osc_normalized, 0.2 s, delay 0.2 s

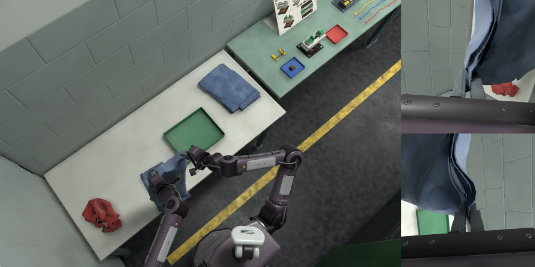R 552 -81 692, 71 31 -64, 67 1 74, 7. L 556 85 699, 71 -8 -69, -70 1 -72, 7. Base. Camera 140 170 2206, 27 -24 -93, -63 -77 1

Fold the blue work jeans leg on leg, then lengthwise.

[0.094, 0.003, -0.064, -0.001, -0.005, 0.001, 0.91, 0.091, -0.005, -0.063, 0.001, -0.019, 0.000, 0.91, 0.000, 0.000, 0.000]
